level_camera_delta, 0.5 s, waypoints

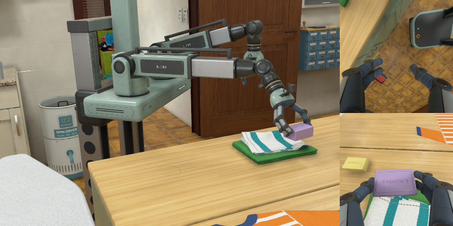R 411 444 1191, 33 72 -61, -88 0 -48, 80, tips 0 -53 146, 12 44 147, -12 44 147. L 355 391 1639, 0 100 0, -83 0 56, 58, tips 0 38 145, 12 -37 147, -12 -37 147. Camera 1404, -1 30 95, 100 4 0

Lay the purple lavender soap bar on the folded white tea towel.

R444518592500500500485t500516500i500487499m500487499 L500500500t500500501i500499499m500499500
